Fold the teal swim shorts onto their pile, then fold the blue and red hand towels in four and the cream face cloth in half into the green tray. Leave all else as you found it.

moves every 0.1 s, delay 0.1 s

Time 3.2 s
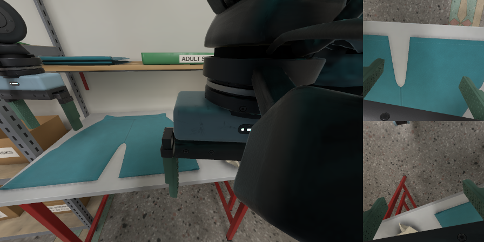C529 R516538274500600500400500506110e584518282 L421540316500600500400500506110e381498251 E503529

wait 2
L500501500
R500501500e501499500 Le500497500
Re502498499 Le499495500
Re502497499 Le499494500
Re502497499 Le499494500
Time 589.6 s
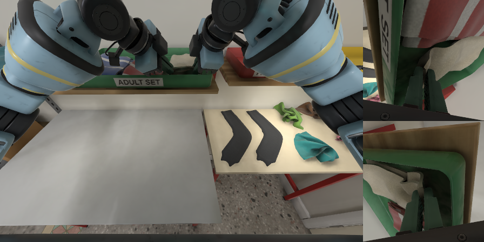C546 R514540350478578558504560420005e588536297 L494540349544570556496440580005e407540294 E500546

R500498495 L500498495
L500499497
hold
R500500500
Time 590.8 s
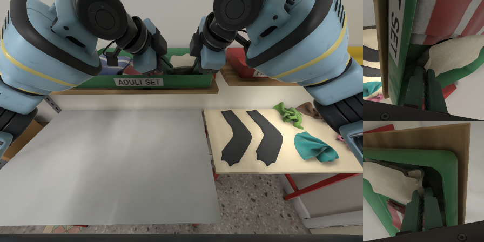C546 R514539348478578558504560420005e589535297 L494539347544571556496440580005e407540294 E500546

R500499499 L500498499
R500498497 L500497497
R500497496 L500497496
R500497496 L500497496
hold
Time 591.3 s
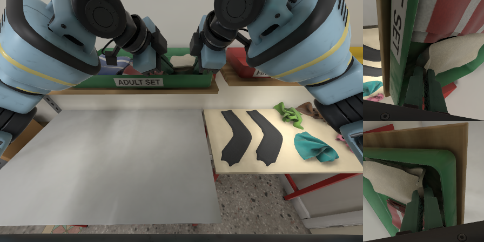C546 R514538347478578558504560420005e589535297 L494538346544571556496440580005e407539294 E500546

hold
hold
hold
R500500500500500500514 L500499500500500500504
R500499500500500500512 L500499500500500500512
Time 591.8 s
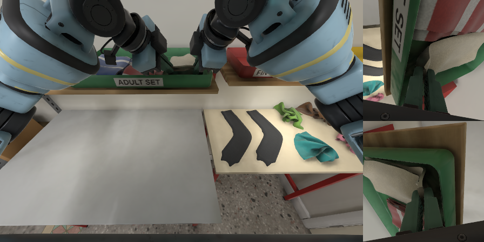C546 R514538347478579558504560420005e589535297 L494538346544571556496440580005e407539294 E500546

R500498500 L500498500
R500498500
L500499500
hold
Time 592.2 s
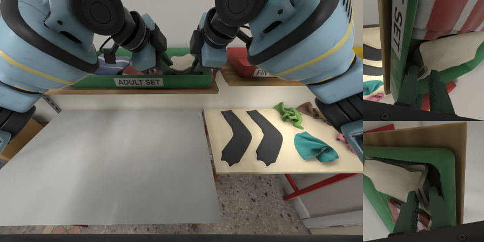C546 R514537347478578558504560420017e589534297 L494537346544570556496440580017e407539294 E500546

hold
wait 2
R501495497500500500504 L498496497500500500504
R502491493 L495492494
R503488491 L494489492
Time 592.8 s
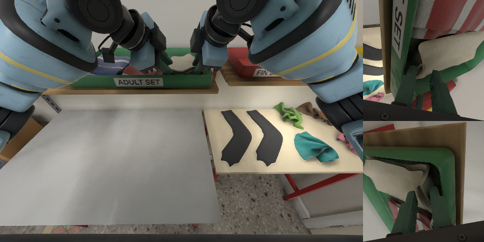C546 R514536346478579558504560420021e589534297 L493536345544571556496440580021e407538294 E500546

R503488491 L494489491
R504487492 L492488492
R506486492 L491488492
R507486491e508484495 L491487491500500500505
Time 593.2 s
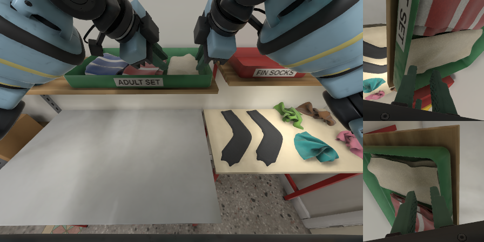C546 R516531342478578558504560420021e589531296 L490531341544570556496440580021e405536293 E500546

R507486491500500500504e511480493 L491486491500500500504
R508485491e509484494 L490486492
R509485492e507489495 L489487492e495495497
R510486493e509487494 L490488492e492493496
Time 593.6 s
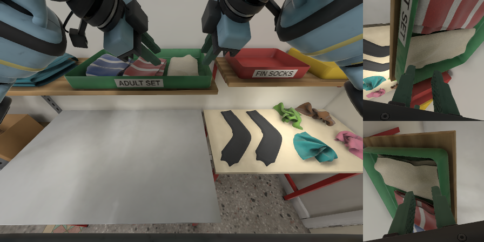C546 R519525338478578558504560420025e593525294 L486526338544570556495440580025e402534292 E500546

R510487493500500500504e511483491 L490487493500500500504
R510486493 L490487494
R511488494 L491489494
R510490496 L492491496
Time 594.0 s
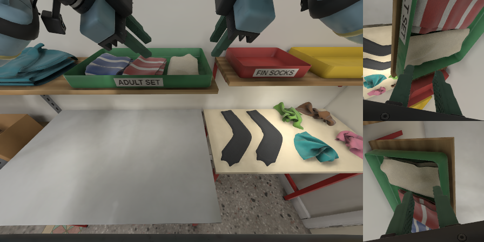C546 R523518335478578558504560420029e597519291 L481520334544570556495440580029e399530289 E500546

R508492497 L492492497
R505495498 L495495498
R502498499500500500504 L498498499500500500504
R500500500 L500500500
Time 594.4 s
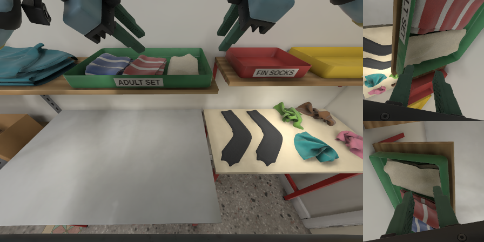C546 R526515334478578558504560420029e599517290 L479517333544570556495440580029e397528288 E500546

hold
R500500500500500500497 L501500500500500500497
R500500500
L500500500
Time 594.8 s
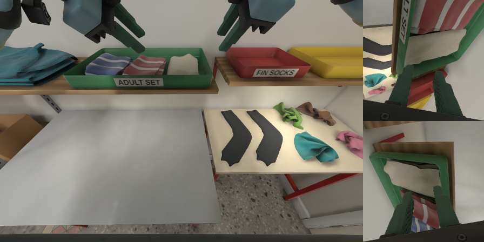C546 R526515334477578558504560420030e600517290 L479517333544570556495440580030e397528288 E500546

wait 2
R500501508500502499503
R499502517501504498507
R499503523501505498500
R499503525501506499504
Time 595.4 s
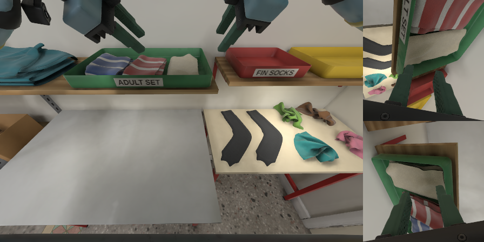C546 R526516337480578559503561420037e598517290 L479517333544570556495440580030e397528288 E500546

R499504526502507499500
R500505528502507498505
R499505529502507498500
R499506529502508498504
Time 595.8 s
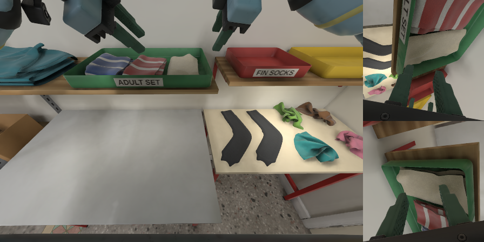C546 R526518349488578562496562422046e592517292 L479517333544570556495440580030e397528288 E500546

R499507529502508498500
R498507530502507498504
R498508529502507499500
R498509527502507499503e484499503
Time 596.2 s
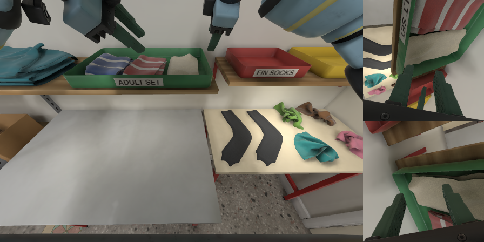C546 R525520362497577564489564424054e585517295 L479517333544570556495440580030e397528288 E500546

R499509525502506498500
R499508523502505498503 L500500500
R499508521502505499500
R498507518502505499500
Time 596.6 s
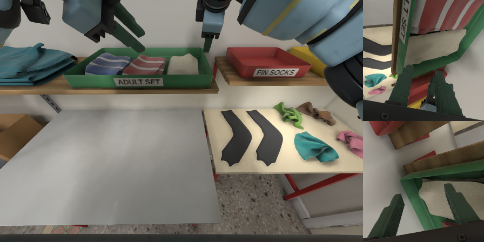C546 R525524373505575566484566426060e577517296 L479516333544570556495440580030e398528288 E500546

R499504510
R500501503
hold
hold
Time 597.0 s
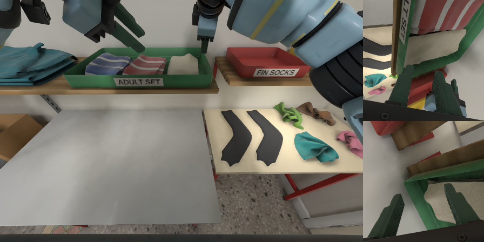C546 R524526378509574567481567428060e573517297 L479517333544570556495440580030e398528288 E500546

R503495491500498501504 L497499498500501500507
R507490482500495503508 L493497496501501500516
R510487476501493503500 L492496494502500500500
R511488474501493503505 L492496493502500500511
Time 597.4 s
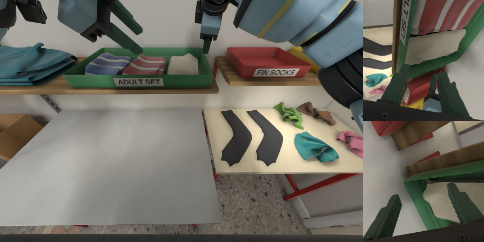C546 R526524374505574567482567428068e578517296 L477516332545570556496439579046e396528287 E500546

R511487472501492504500 L490496493502501500500
R511487471501492504506e532500490 L489496493502501500511
R512487468501492504500e531500489 L488496493502501500500
R512488466501491505507e531502488 L488495492503501500510
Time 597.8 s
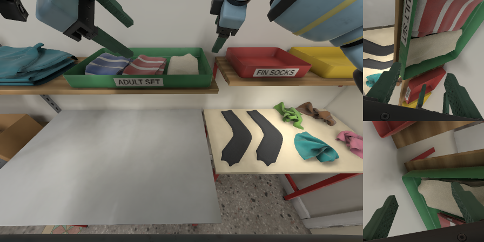C546 R531518362493572569487568428079e592518293 L473514329545568558497437577068e392529285 E500546

R513490465500491505500 L488495491503501500500
R513492464500491504507 L488496491502501501510
R513493464501492504500 L488496491502501500500
R513493465501492504507 L488496491502501500509
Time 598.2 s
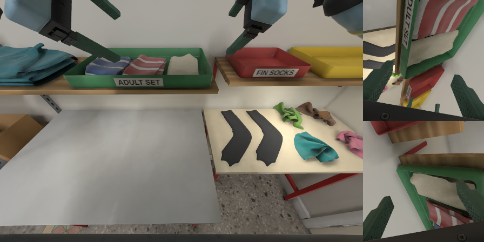C546 R536514347480570569492569428093e606520287 L468513326546566560498434575088e387529282 E500546

R512494466500492503500 L488497491502501500500
R511495466500493503506 L488497491502501500507
R510496468500493503500 L489498492
R510497470500494503504 L490498492501500500506
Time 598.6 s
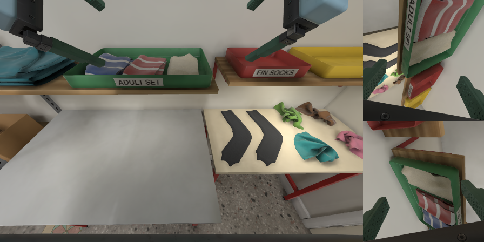C546 R542511331469567567497570429106e616523281 L463511322547564561499431572104e383530278 E500546

R509498473500494503500e519503483 L492498493502501501500
R507498477500495503500e515503486 L493498494
R504499486e509503492 L495499496
R501500496500499500500
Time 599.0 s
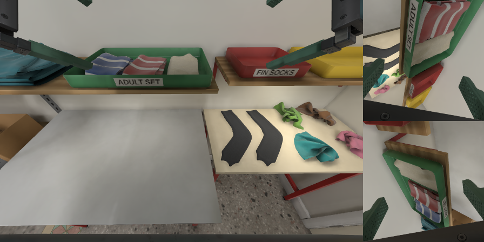C546 R545510319460565565500571429110e624525274 L459510318547563562500429571110e380531275 E500546

hold
hold
hold
hold
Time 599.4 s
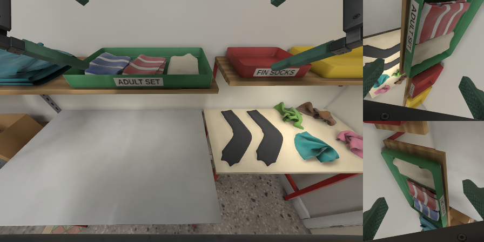C546 R546510318460565565500571429110e625525273 L458510318547563562500430571110e379531274 E500546

hold
hold
hold
hold
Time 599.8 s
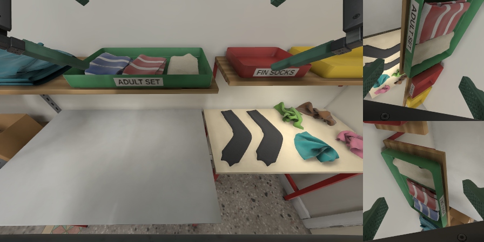C546 R546510318460565565500571429110e625525273 L458510318547563562500430571110e379530274 E500546

hold
hold
hold
hold
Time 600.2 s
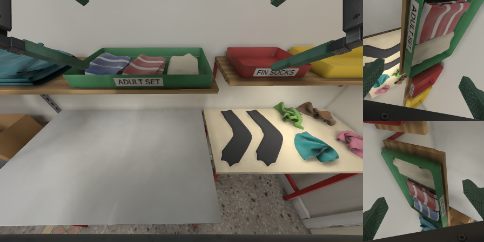C546 R546510318460565565500571429110e625525273 L458510318547563562500430571110e379530274 E500546

done
